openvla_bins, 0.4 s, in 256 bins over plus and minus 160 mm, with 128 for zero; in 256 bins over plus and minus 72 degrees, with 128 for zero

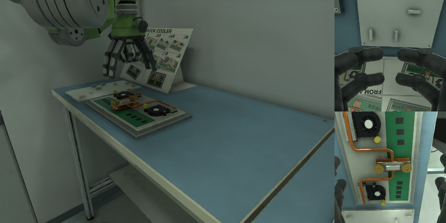R -110 -128 652, 1 92 39, -76 26 -59, 126, tips 18 -74 147, 18 74 147, -18 74 146, -18 -74 146. L -183 -231 1016, 1 92 39, -66 -28 69, 15, tips 18 15 130, 18 -16 131, -18 -15 130, -18 15 130. Base. Camera 283, -1 -92 -39

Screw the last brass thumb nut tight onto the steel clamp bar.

done
